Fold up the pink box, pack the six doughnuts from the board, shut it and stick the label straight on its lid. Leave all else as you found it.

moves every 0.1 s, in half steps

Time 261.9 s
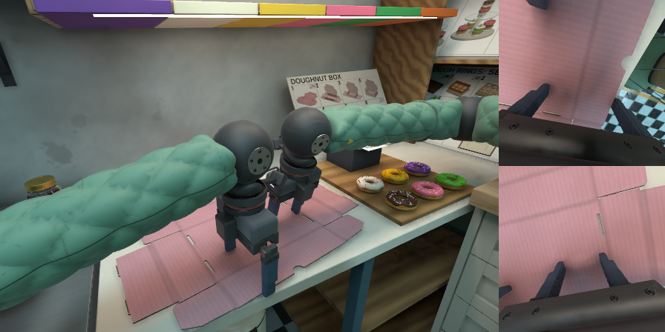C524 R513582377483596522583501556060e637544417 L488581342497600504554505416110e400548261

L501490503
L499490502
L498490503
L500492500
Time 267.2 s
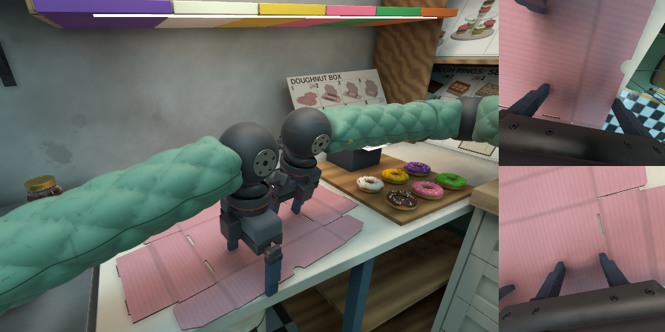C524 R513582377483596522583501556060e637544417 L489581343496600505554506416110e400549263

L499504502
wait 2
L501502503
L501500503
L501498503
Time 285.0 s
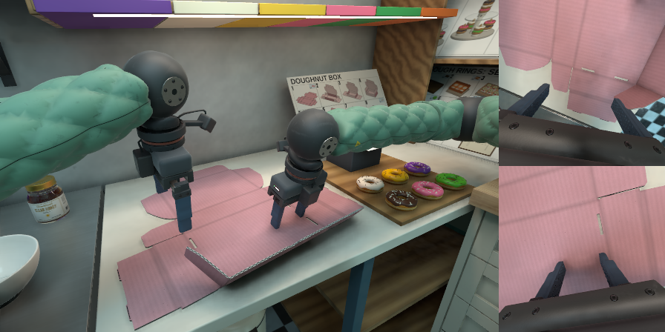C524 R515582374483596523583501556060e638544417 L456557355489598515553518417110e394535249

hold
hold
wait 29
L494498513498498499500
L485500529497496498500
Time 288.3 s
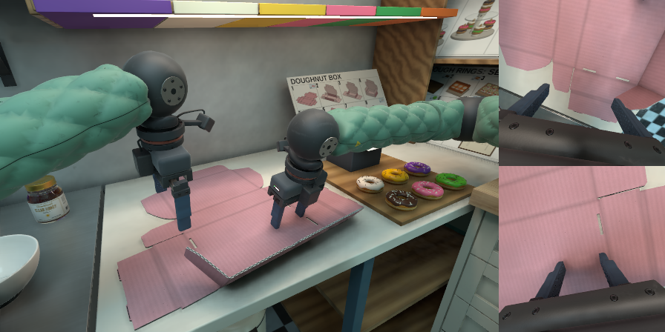C524 R515582374483596523583501556060e638544417 L455557356490598514553518417110e394535249

L475502546493492495500e507500532
L467502558495490494500
L463502564495488494500
L465504568492488494500
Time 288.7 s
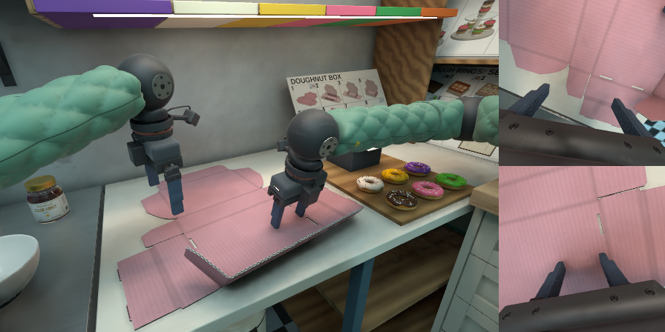C524 R515582374483596523583501556060e638544417 L447559369494599508560510421110e396535256

L465504568492488494500
L469504566495490494500
L467508565495488494500
L466514564495488497500e520502552
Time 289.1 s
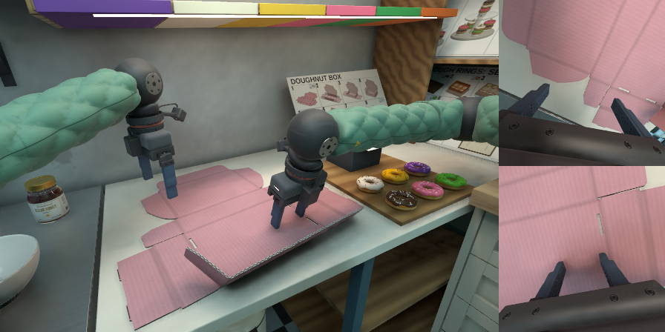C524 R515582374483596523583501556060e638544417 L440560381498600503566504425110e400536267

L468522563497488498500
L470528564497486498500
L475532561497486498500
L477534557498486499500
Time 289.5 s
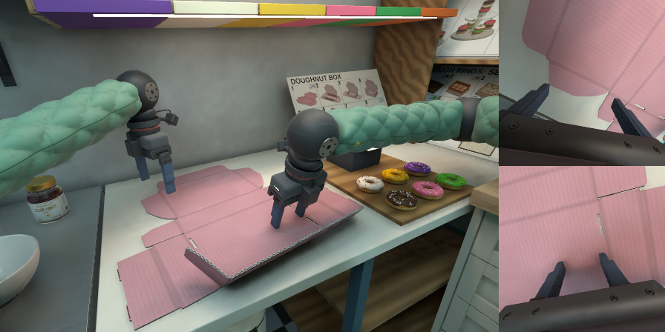C524 R515582374483596523583501556060e638544417 L433567396500600499574499433110e404537276

L484542545501488498500
L491550528501494498500
L495546511500498500500
L501536503
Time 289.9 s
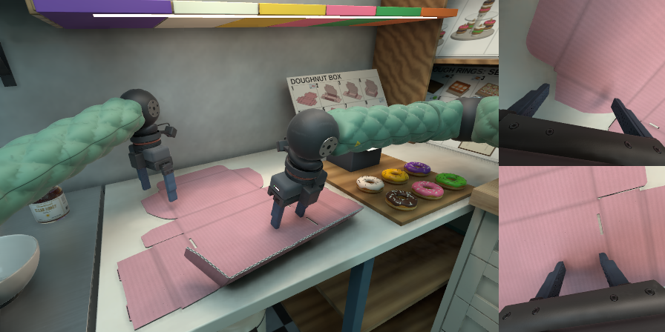C524 R515582374483596523583501556060e638544417 L431577401501600498577498436110e407542281

L502516501
hold
hold
hold
L501500498
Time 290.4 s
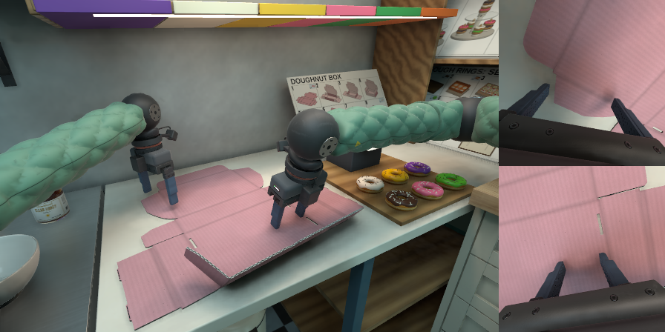C524 R515582374483596523583501556060e638544417 L431579401501600499577498436110e407543281

L504502498e504500508
L504504498
L503504499
L503506499
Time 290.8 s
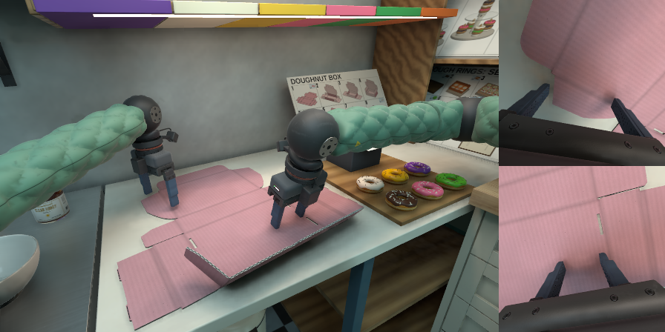C524 R515582374483596523583501556060e638544417 L431580401501600499577498436110e407543281

L503506499
L501504498
L501502498
L501502498
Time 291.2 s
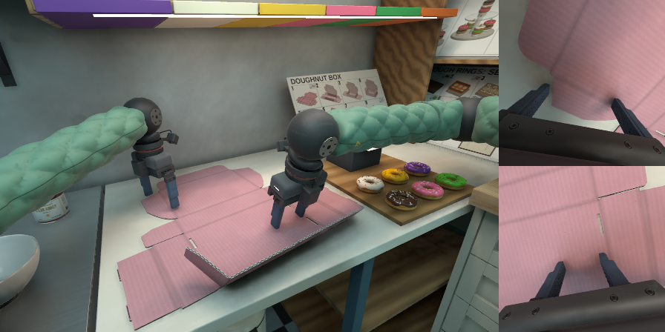C524 R515582374483596523583501556060e638544417 L431581401501600499577498436110e407543281

hold
L500502500
L500502500
L501498498
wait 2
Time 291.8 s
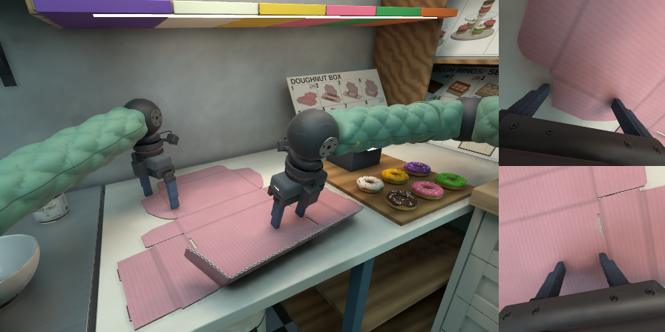C524 R515582374483596523583501556060e638544417 L431582401501600499577499436110e407543280

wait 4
L504498498
L505498496
L508498496
L508498496
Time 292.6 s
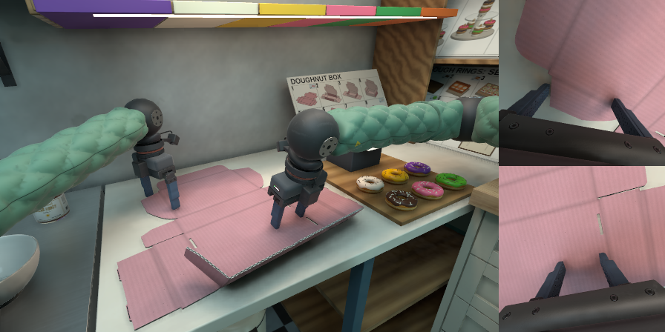C524 R515582374483596523583501556060e638544417 L432582400501600499577499436110e407544280

L506498495
L505498496
L505498496
hold
hold
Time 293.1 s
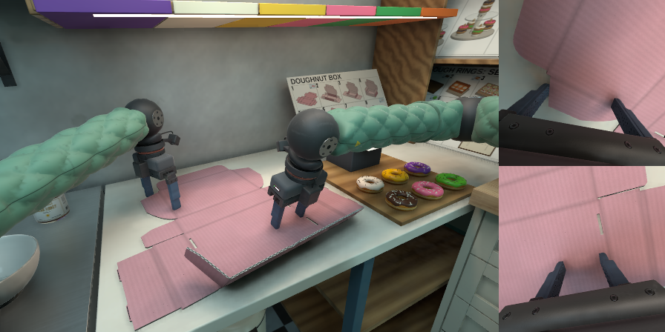C524 R515582374483596523583501556060e638544417 L432582400501600499577499436110e407544280

hold
hold
L505500496
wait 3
L507498497
L507498497499500497500
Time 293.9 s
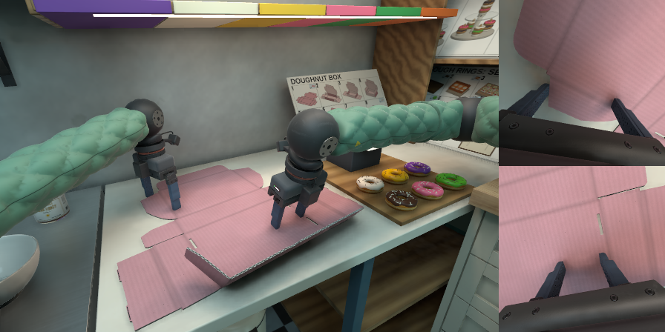C524 R515582374483596523583501556060e638544417 L432582400500600499577499436110e407544280

L507496497503500495500
L505494496507500493500
L505492496510500490500
L507490497515500486500
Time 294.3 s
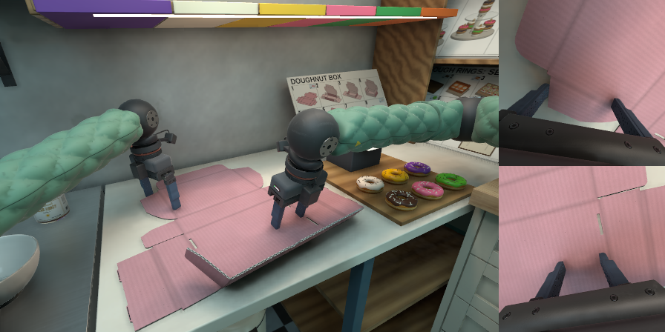C524 R516582374483596523582501557060e638544417 L432581399506600506578499437110e405545277

L507490497519502484500
L507490497520502482500
L507490497521500480500
L507488497522500482500
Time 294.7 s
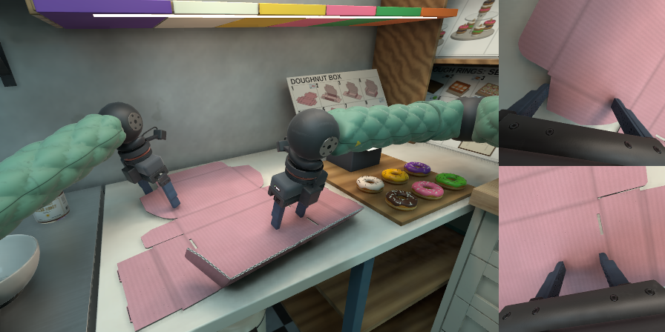C524 R516582374483596523582501557060e638544417 L432581399516597519578499437110e403550269

L507488497522500482500
L507486497520500482500
L507488497516500484500
L506488499514500487500
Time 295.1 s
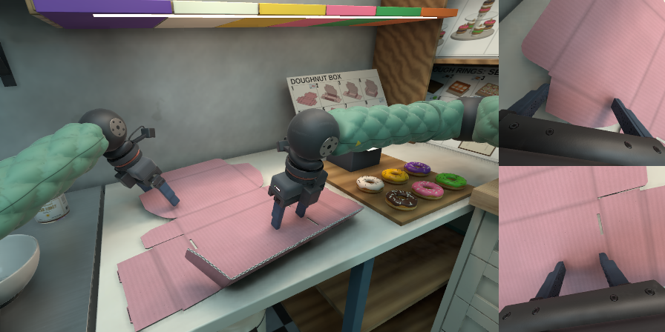C524 R516582374483596522582501557060e638544417 L431580398528590534578499437110e401555261

L506490499511500491500
L506492499506500495500
hold
hold
hold
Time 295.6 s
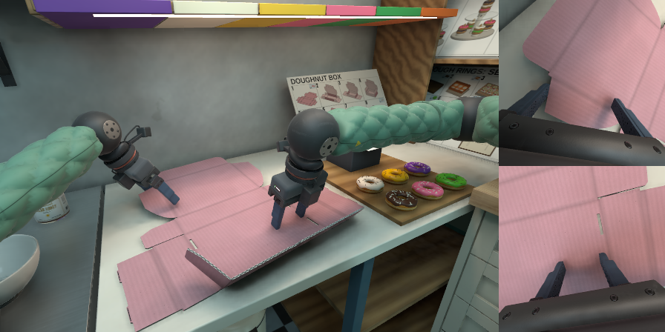C524 R516582374483596523582501557060e638544417 L432580398531588537578499437110e401557258

hold
L505496496501500498500
L507492497506500495500
L508486496512500489500
L508480496515502486500
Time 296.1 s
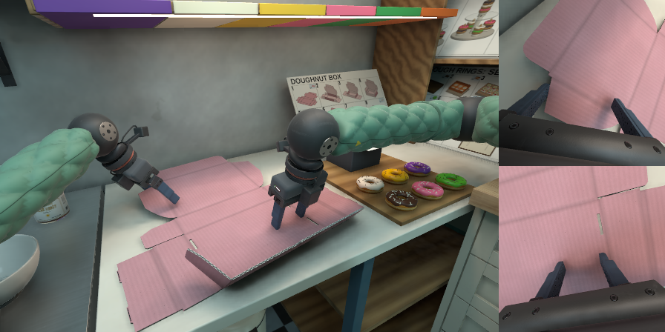C524 R516582374483596522582501557060e638544417 L432579398532586540578500438110e401558256

L508476496519502484500
L508470496521500483500
L509468494521500483500
L509464494519500484500
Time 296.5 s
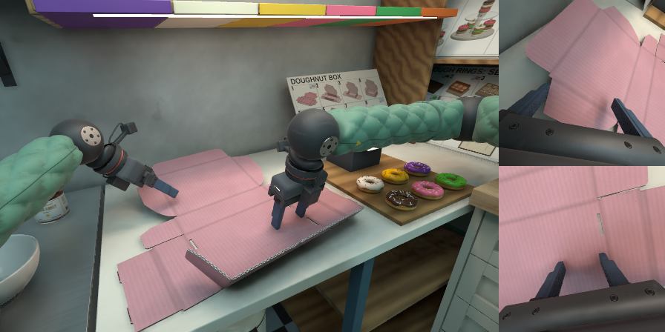C524 R516582374483596522582501557060e638544417 L432575397543573553578500438110e400563249

L508462491516500484500
L508458491514500487500
L507458490511500491500
L508456488509498494500
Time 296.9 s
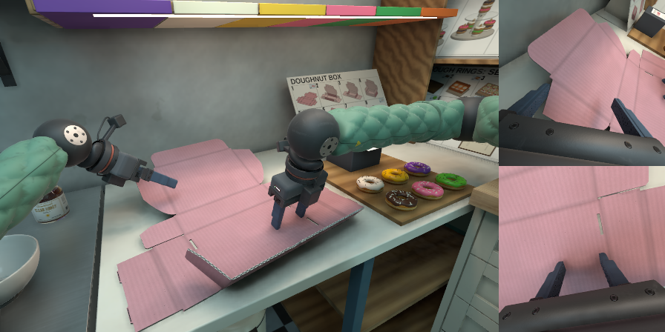C524 R516582374483596522582501557060e638544417 L433570395548564559578499438110e400565245

L508458488
L508462488
L506466487
L507472490
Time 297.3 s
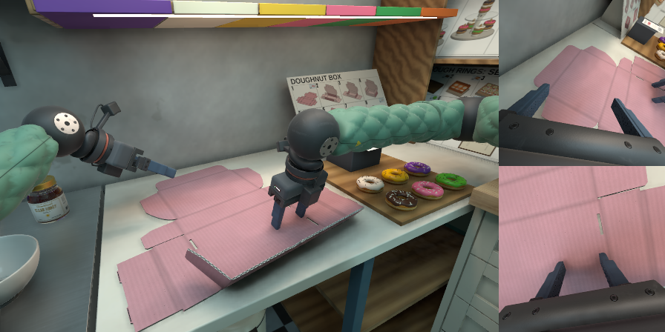C524 R516582374483596522582501557060e638544417 L434561392549562562579499438110e399563243

L503484495
hold
hold
L503498499
L503498499499502502500
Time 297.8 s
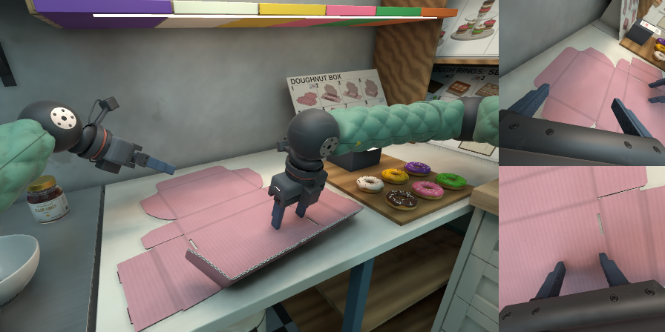C524 R516582374483596522582501557060e638544417 L435560392549562562579499438110e399563243

L501504503494502505500
L499510504489500509500
L498516506484500513500
L497520508479502517500
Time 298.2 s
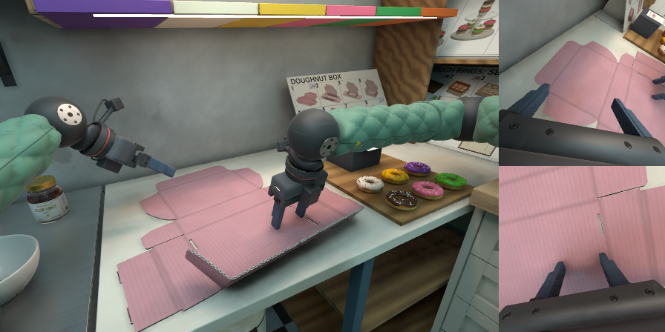C524 R516582374483596522582501557060e638544417 L434561392546567558578499438110e399560246

L498520511478502518500
L498520511478502518500
L494522508478500518500
L494522508478500518500
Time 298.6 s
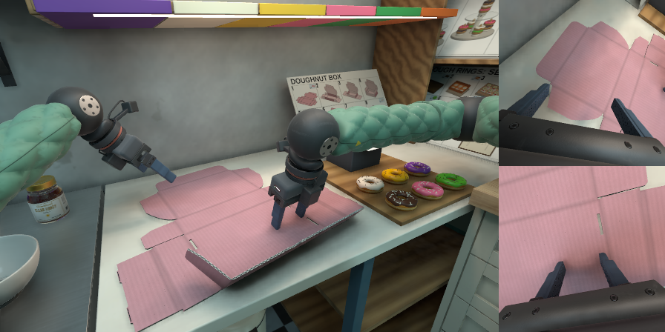C524 R516582374483596522582501557060e638544417 L433565395537582544578499437110e400555255

L494520508478502518500
L494520508478502518500
L495520507478502518500e511472551
L495520507478500518500
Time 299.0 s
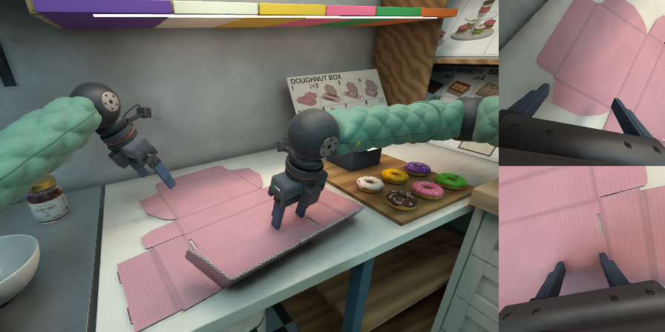C524 R516582374483596522582501557060e638544417 L431568397526592529577498436110e401550264

L495518507476500520500
L494520505478502518500
L497524505478502518500
L498530503478502518500
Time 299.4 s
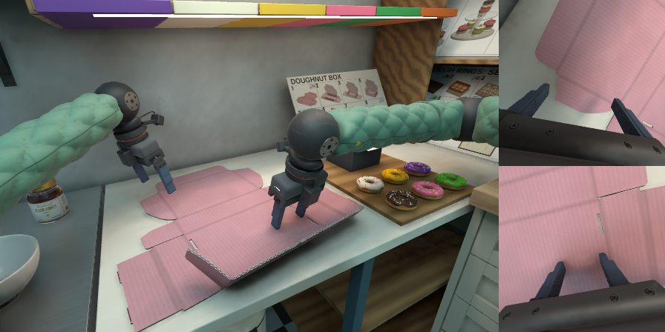C524 R516582374483596522582501557060e638544417 L431572399513598513577498436110e404545273

L501534503479502517500
L502532501483500515500
L502526501488500511500
L503518499493500507500
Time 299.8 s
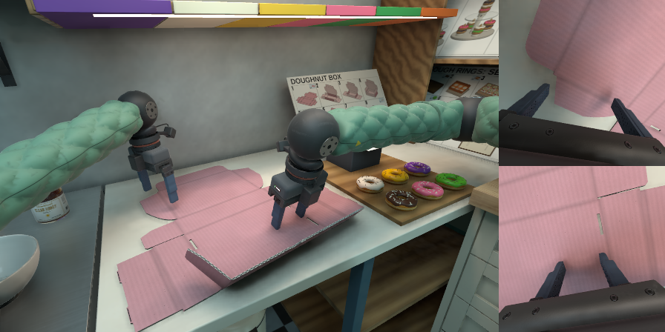C524 R516582374483596522582501557060e638544417 L431578401503600500577498436110e407544280

hold
L501502498499500502500
hold
hold
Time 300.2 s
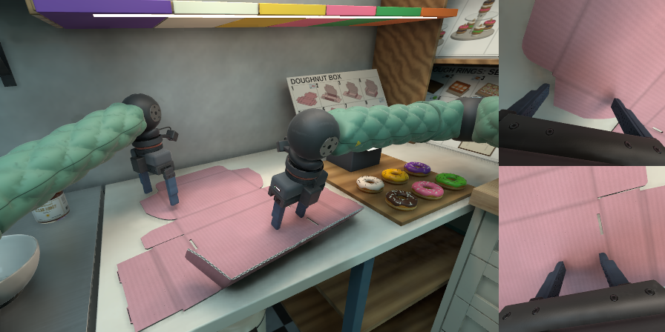C524 R516582374483596522582501557060e638544417 L431579401502600498577498436110e407544281

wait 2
L499500497
L497502493499498502500
L497504491
L500504493502498501500
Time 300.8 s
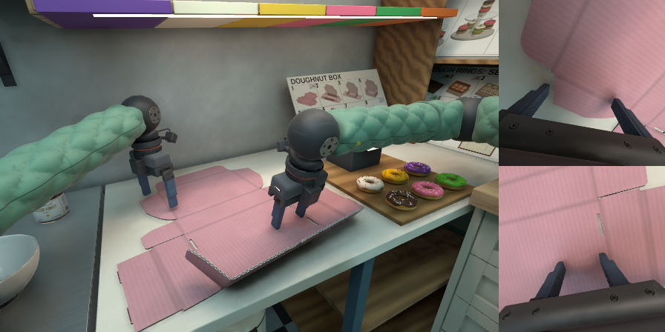C524 R516582374483596522582501557060e638544417 L431580400501600498577498436110e407544280

L502502497
L503502499
hold
L501502498
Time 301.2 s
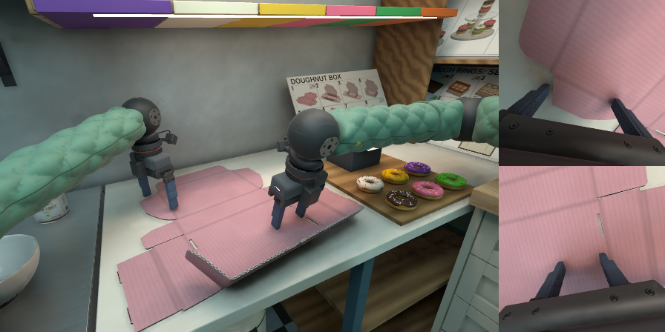C524 R516582374483596522582501557060e638544417 L431581399501600499577499437110e407545279

hold
L500502500
hold
L501502498
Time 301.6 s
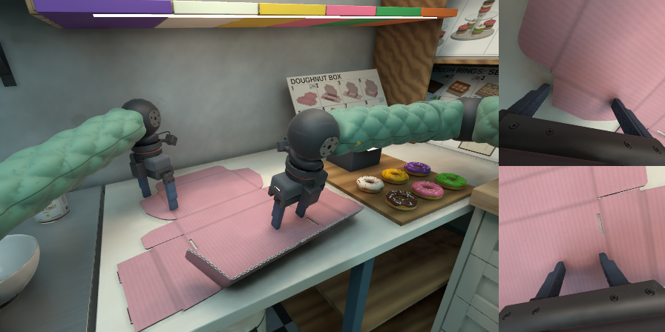C524 R516582374483596522582501557060e638544417 L431582399501600499577499437110e407545279

L501502498
L501498498
hold
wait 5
L504498498
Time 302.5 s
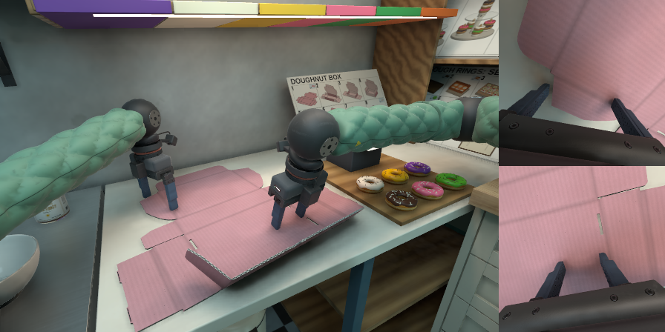C524 R516582374483596522582501557060e638544417 L431582399501600499577499437110e407546279

L507498497
L508498496
L508498496
L505498496
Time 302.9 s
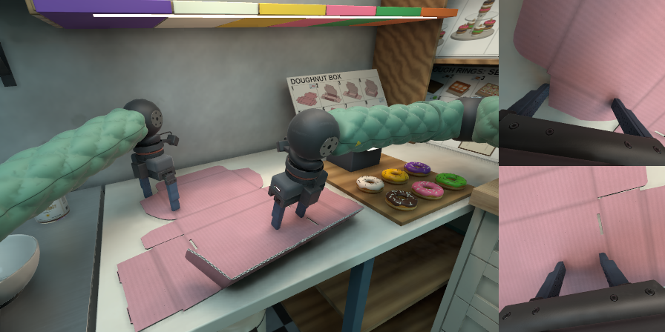C524 R516582374483596522582501557060e638544417 L432582399501600499577499437110e407546279

L505498496
hold
L505500496
L505500496498500499500
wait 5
L507498497499500497500
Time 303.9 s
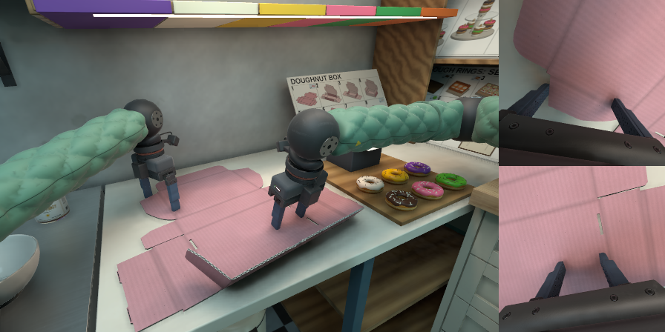C524 R516582374483596522582501557060e638544417 L432582399500600499578499437110e407546279

L507496497503500495500
L505494496506500492500
L506494495510500490500
L505492496514500487500
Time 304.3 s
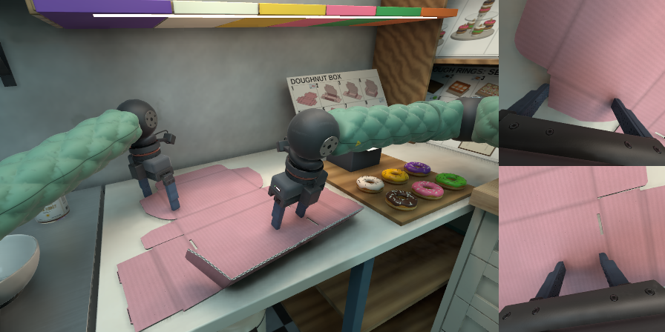C524 R516582374483596522582502557060e638544417 L432581398505600506578499437110e405547276

L507492497517500485500
L507490497520500482500
L508490496521500480500
L509490497521500480500
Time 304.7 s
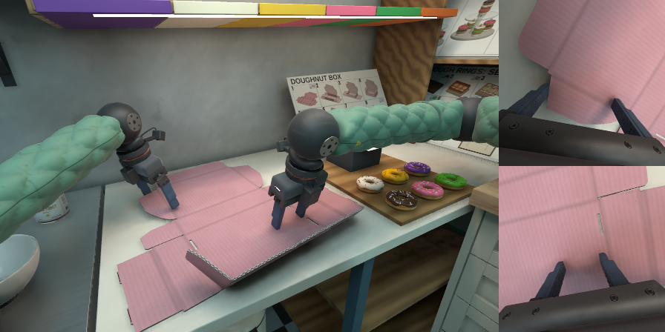C524 R516582374483596522582501557060e638544417 L431581397517596520578499438110e403552268

L509490497520500482500
L508488498521500483500
L508488498519500484500
L508488496515500486500
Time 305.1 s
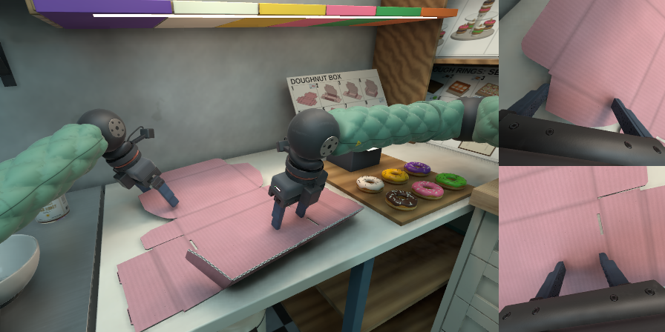C524 R516582374483596522582501557060e638544417 L431580397527590534578500438110e401557260

L509490497510500490500
L507494497506502495500
L507496497502502497500
hold
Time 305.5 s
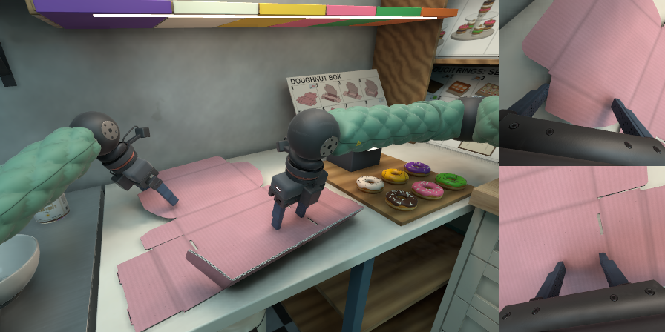C524 R516582373483596522582501558060e638544417 L431579396530588538578500438110e401559257

hold
L507496497502500494500
L507490497505500489500
L508482496508500481500
